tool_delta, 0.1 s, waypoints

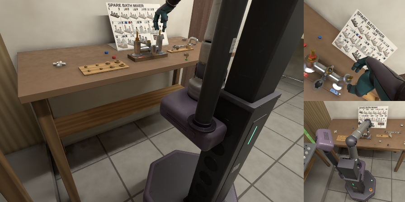R 55 154 1028, 0 100 0, -57 0 82, 44, tips 15 17 124, 24 77 125, 6 77 125, -10 41 65, -22 39 58. Base. Camera 1151, 3 53 85, 100 -5 0

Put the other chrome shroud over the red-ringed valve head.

R500500499500500502499t500500500i500501500m501500500r500499501l501500501 B500499500
